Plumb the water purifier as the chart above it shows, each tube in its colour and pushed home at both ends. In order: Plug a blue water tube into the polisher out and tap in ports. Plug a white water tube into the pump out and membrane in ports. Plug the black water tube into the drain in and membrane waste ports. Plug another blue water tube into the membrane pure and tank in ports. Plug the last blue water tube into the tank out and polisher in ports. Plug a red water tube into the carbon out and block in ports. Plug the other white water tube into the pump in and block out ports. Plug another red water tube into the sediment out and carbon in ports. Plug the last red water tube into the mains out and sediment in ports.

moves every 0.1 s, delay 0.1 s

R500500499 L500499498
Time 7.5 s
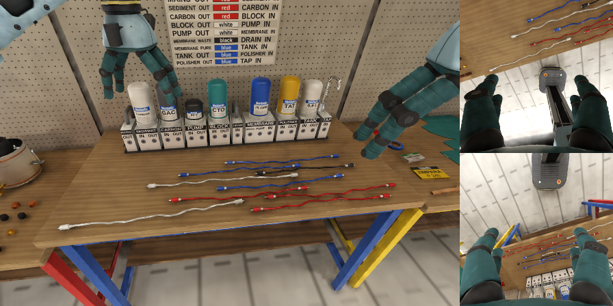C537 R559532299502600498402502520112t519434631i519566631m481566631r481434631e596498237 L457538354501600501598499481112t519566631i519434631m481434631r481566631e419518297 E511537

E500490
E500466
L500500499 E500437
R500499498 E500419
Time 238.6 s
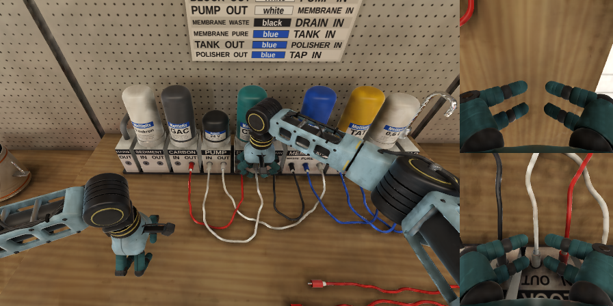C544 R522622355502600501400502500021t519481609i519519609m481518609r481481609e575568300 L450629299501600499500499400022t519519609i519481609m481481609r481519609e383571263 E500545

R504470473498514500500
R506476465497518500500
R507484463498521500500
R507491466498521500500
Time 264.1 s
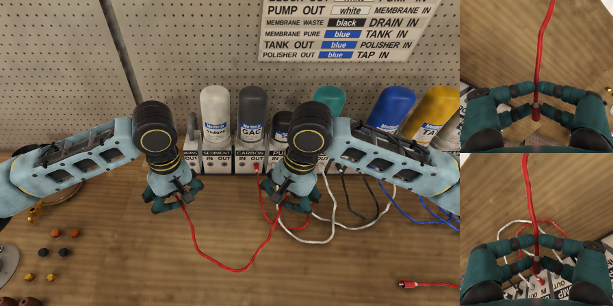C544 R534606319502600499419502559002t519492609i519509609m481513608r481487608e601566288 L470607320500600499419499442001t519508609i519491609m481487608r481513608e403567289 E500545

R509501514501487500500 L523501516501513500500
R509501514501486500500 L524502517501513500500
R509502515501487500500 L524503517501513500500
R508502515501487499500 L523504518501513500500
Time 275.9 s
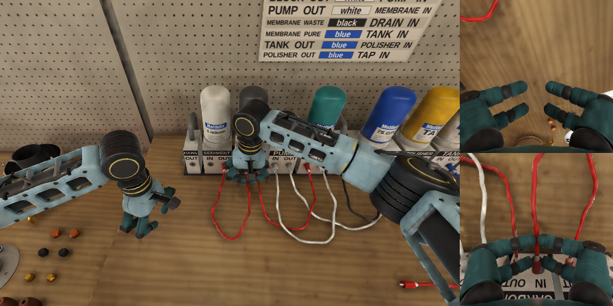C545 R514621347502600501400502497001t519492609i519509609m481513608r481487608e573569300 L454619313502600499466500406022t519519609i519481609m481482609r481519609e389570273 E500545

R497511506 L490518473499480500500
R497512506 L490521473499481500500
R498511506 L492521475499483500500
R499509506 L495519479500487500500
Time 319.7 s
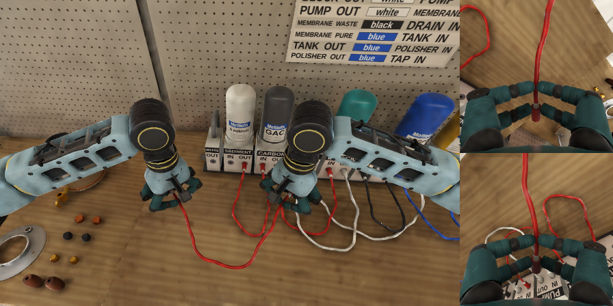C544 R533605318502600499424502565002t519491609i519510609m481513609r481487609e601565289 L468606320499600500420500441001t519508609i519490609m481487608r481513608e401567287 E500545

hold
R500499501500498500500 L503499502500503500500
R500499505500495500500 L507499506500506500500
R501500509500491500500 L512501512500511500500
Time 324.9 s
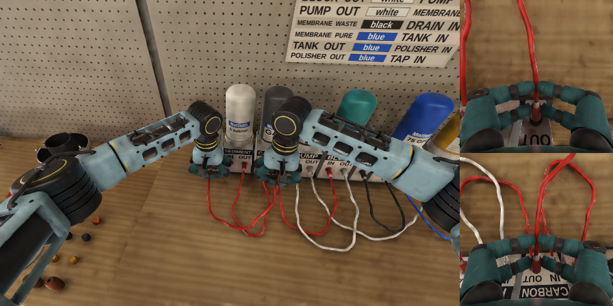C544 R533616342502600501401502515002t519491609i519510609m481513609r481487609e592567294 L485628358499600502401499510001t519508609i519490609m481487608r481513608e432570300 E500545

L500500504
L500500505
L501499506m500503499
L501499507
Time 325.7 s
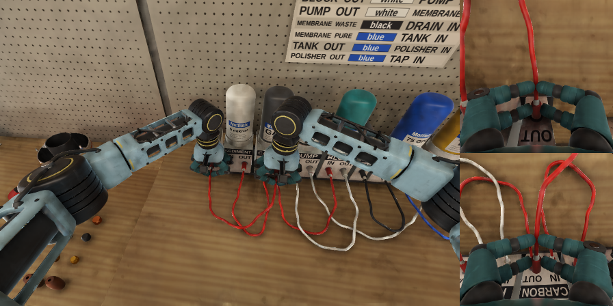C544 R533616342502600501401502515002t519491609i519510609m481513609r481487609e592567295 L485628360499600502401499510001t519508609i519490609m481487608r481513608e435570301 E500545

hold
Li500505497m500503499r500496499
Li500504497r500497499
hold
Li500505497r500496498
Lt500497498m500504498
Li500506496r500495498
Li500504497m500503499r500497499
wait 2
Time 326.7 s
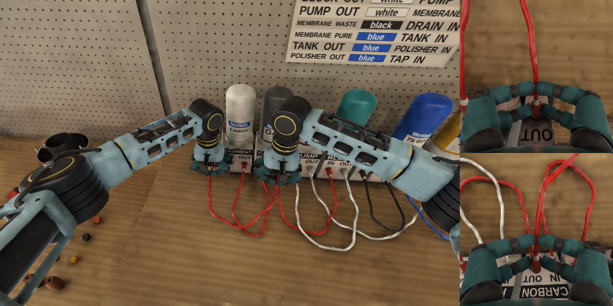C544 R533616342502600501401502515002t519491609i519510609m481513609r481487609e592567295 L485628360499600502400499510001t519507609i519491609m481488608r481513608e435570301 E500545

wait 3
L500500500
L500500498
L500500497i500505497m500503498r500496498
L500500496m500504498r500495498
L500500494t500496497i500506496r500495497
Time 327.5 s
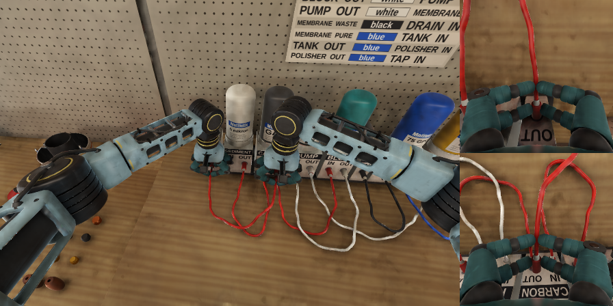C544 R533616342502600501401502515002t519491609i519510609m481513609r481487609e592567294 L485628360499600502400499510001t519508609i519491609m481488608r481513608e435570300 E500545

L500499493m500505497r500494497
Li500507496
hold
hold
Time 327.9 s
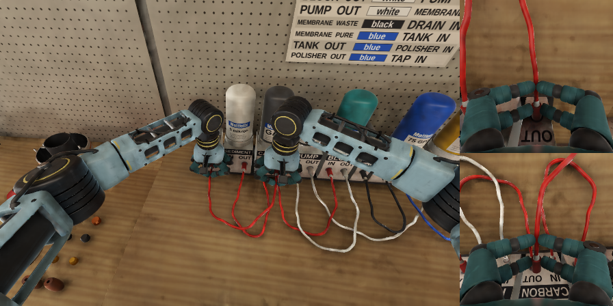C545 R533616341502600501401502515002t519491609i519510609m481513609r481487609e592567293 L485628358499600502400499510000t519508609i519491609m481488608r481512608e433570299 E500545

hold
L500499497t500497497i500505496m500504498r500495497
L500499498t500502499i500499498m500500499r500499499
Lt500508500i500493500m500495501r500504501
L500499498t500510500i500491500m500494501r500506501
Lm500493502r500506501
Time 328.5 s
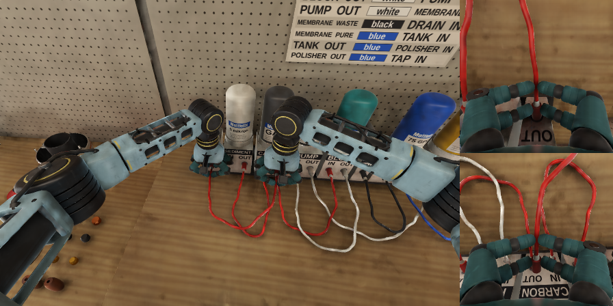C545 R533616341502600501401502515002t519491609i519510609m481513609r481487609e592567294 L485628358499600501400499510007t519512609i519488609m481486608r481514608e434570299 E500545

Lm500496501
Lr500501500
hold
hold
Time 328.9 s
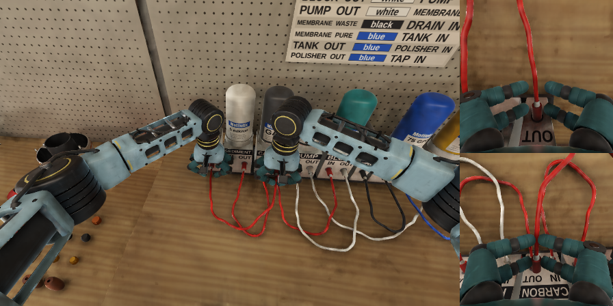C545 R533616341502600501401502515002t519491609i519510609m481513609r481487609e592567294 L485628359499600502400499510019t519518609i519482609m481482609r481519609e434570300 E500545

hold
L499492498
R500499499 L498484498500500499500t500501500i500499500m500499500r500501500
R499499499 L496476496500499499500e494488503
R498499499 L493473493499497500500
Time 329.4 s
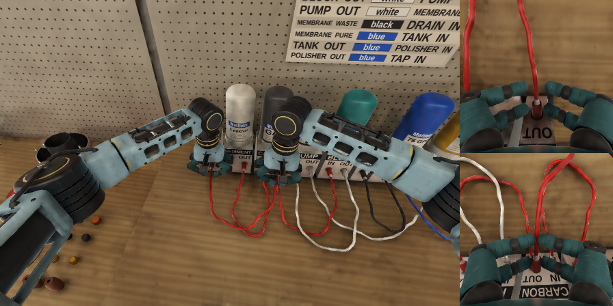C545 R533616341502600501401502515002t519491609i519510609m481513609r481487609e592567294 L485626358499600502400499510020t519518609i519482609m481481609r481518609e433569300 E500545

R495499499 L485474487498495500500t500501500i500499500r500501500
R492499499 L475476481498493500500t500501500i500499500m500499500
R488499500500499500500 L466480476498491500500
R484498500 L460483472498490500500t500501500i500499500m500499500r500501500
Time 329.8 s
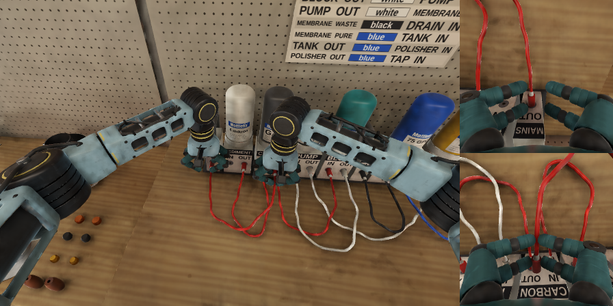C545 R532616341502600501401502515002t519491609i519510609m481513609r481487609e591567294 L481618355500600501400500506022t519519609i519481609m481481609r481519609e427566299 E500545

R480499501500498500500 L459487472498489500500
R477499501 L461488472498489500500t500501500i500499500m500499500r500501500
R472500502501498500500 L463489472498489500500i500499500r500501500
R468501503501498500500 L464490471498488500500t500502500i500498500m500498500r500502500
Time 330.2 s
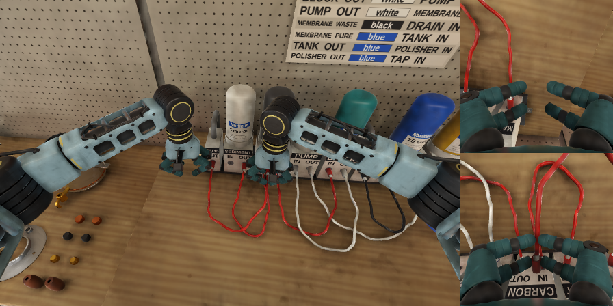C545 R526616342502600501401502513002t519491609i519510609m481513609r481487609e585568297 L468613346500600500400500493025t519521609i519480609m481479609r481520609e410566293 E500545

R465502504501498500500 L465491472499488500500t500501500m500499500
R463502505 L464492472499488501500t500502500i500498500m500498500r500502500
R464501505500498500500 L466492471499488501500
R467500504 L468491470499487500500t500502500i500498500m500498500r500502500e469493475
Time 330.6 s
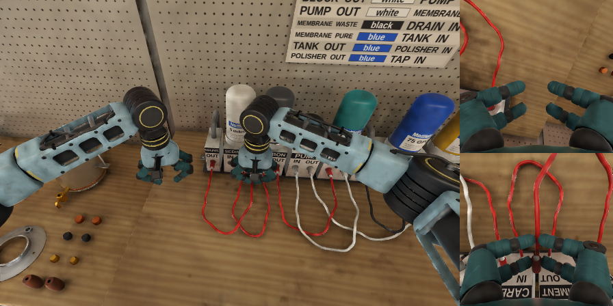C545 R516617344503600501401503511002t519491609i519510609m481513609r481487609e577568300 L458610338500600500402500481028t519522609i519478609m481478609r481522609e401566287 E500545

R473501504e473496506 L471491468499487500500
R478503504 L474491466499486500500i500498500m500498500r500502500
R484507506 L475491464499486500500t500501500
R488512508 L477491462499485500500t500502500i500498500m500498500r500502500
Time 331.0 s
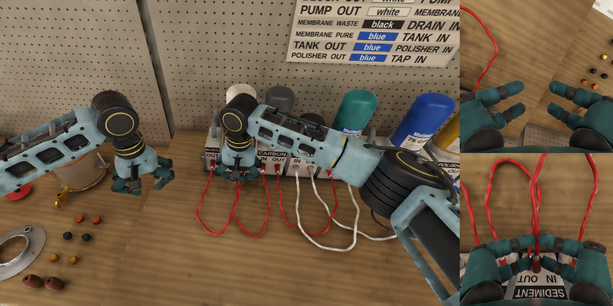C545 R507617345503600500401503510002t519491609i519510609m481513609r481487609e568566302 L448607329500600500405500468031t519524609i519476610m481476609r481524609e391563278 E500545

R491516510501501501500 L479490461499485500500
R493519511 L484490462499485500500t500502501i500498501m500498501r500502501
R495519510 L488491468499486500500
R498518509 L493492475499488500500
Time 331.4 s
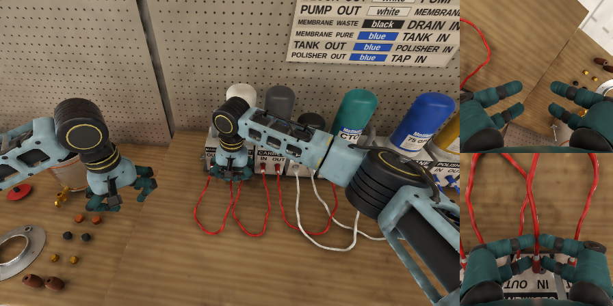C545 R503621349503600501401503510002t519491609i519510609m481513609r481487609e562567302 L441604317501600500412501453034t519525609i519475610m481475610r481525610e383561268 E500545

R499512506 L496495484t500501501
hold
L500499496499498501500
hold
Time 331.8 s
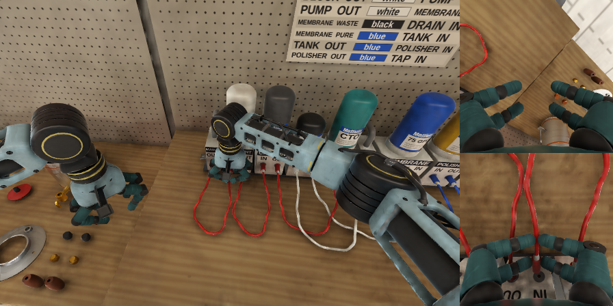C544 R502626351502600501401502511002t519491609i519510609m481513609r481487609e559569302 L439602311501600499417500444036t519526611i519474610m481474610r481526610e380559263 E500545

L501499499
hold
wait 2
R502499498 L502499499
hold
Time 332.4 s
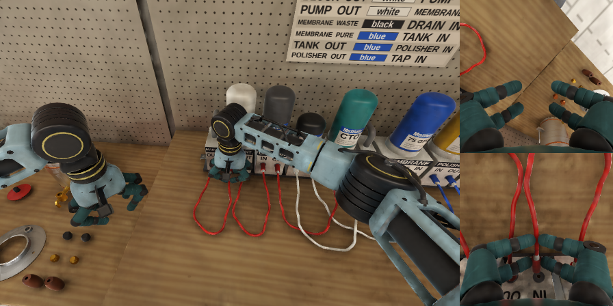C545 R502626351502600501401502511002t519491609i519510609m481513609r481487609e559569302 L439602310500600499418499443036t519527611i519474610m481474610r481526610e381559263 E500545

hold
L502499499
hold
hold
hold
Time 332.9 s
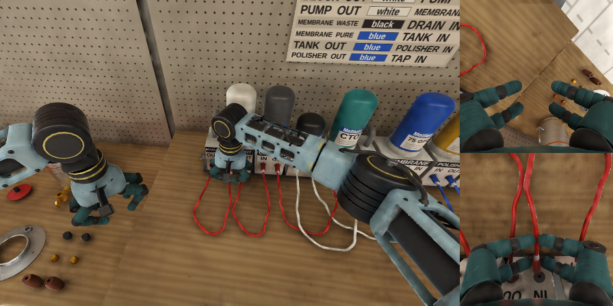C545 R502626351502600501401502511002t519491609i519510609m481513609r481487609e560569302 L440602310500600499418499443036t519527611i519474610m481474610r481526610e381559264 E500545

R499500501
R498501502
R497501504
R499500505
R500500506
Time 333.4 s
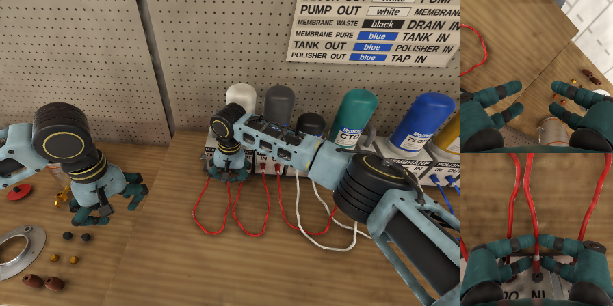C544 R501627352502600501401502511002t519491609i519510609m481513609r481487609e558569302 L440602310500600499418499443036t519527611i519474610m481474610r481526610e381559264 E500545

R501500506
R501500505
R501499504
Rm500497498
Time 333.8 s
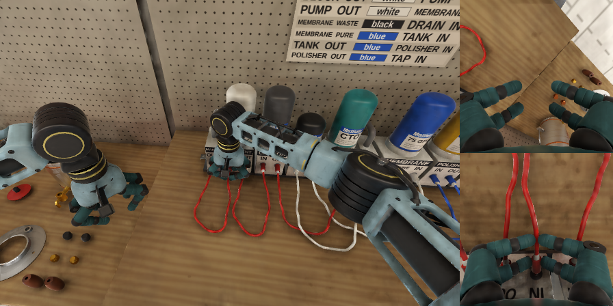C544 R501627354502600501401502511002t519491609i519510609m481513608r481487608e556568302 L440602310500600499418499443036t519527611i519474610m481474610r481526610e381559264 E500545

R501500502
hold
hold
hold
